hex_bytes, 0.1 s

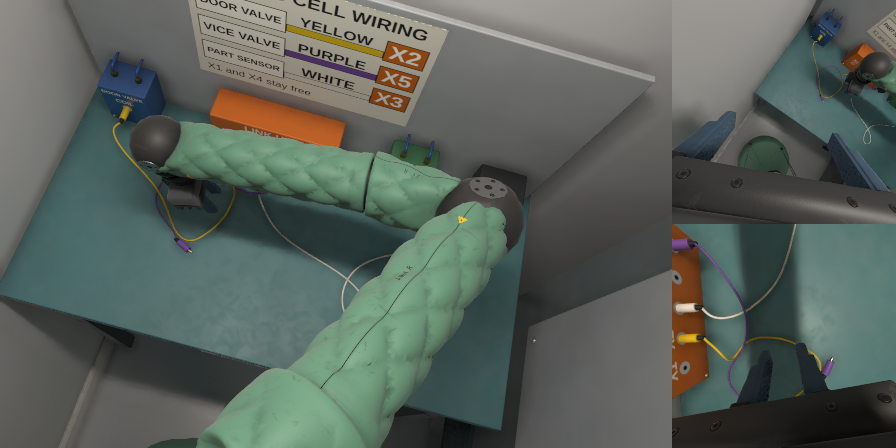R -122 986 417, 31 95 -2, -8 0 -100, 30. L -443 578 135, 4 90 43, 98 -11 14, 110. Camera 1106, 11 93 35, 99 -12 0

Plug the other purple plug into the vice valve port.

75B88A7D479282994BBB1800800800800800800000
